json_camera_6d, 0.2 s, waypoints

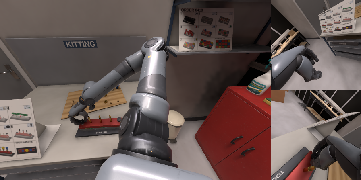R -316 183 573, 1 80 59, -95 19 -24, 20, tips 17 28 124, 25 65 125, 6 64 124, -13 42 57. L -456 404 -65, 0 80 60, 87 29 -40, 32, tips 17 -22 124, 26 -71 124, 6 -71 124, -13 -40 67. Base. Head -77 36. Camera 1415, 0 -80 -59
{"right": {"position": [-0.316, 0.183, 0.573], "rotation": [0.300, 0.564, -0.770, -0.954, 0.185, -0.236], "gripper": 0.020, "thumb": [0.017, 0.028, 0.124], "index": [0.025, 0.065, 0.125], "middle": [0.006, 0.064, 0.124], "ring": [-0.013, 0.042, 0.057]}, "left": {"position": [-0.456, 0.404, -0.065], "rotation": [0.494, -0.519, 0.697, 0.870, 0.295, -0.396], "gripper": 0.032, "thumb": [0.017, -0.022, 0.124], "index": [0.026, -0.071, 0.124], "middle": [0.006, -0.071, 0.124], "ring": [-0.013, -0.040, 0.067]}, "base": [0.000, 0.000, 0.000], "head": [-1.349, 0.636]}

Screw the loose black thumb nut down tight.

{"right": {"position": [-0.316, 0.184, 0.571], "rotation": [0.112, 0.589, -0.800, -0.994, 0.067, -0.090], "gripper": 0.005, "thumb": [0.019, 0.037, 0.122], "index": [0.025, 0.060, 0.124], "middle": [0.006, 0.063, 0.124], "ring": [-0.013, 0.043, 0.056]}, "left": {"position": [-0.457, 0.404, -0.065], "rotation": [0.494, -0.520, 0.697, 0.870, 0.295, -0.396], "gripper": 0.032, "thumb": [0.017, -0.022, 0.124], "index": [0.026, -0.071, 0.124], "middle": [0.006, -0.071, 0.124], "ring": [-0.013, -0.040, 0.066]}, "base": [0.000, 0.000, 0.000], "head": [-1.349, 0.636]}
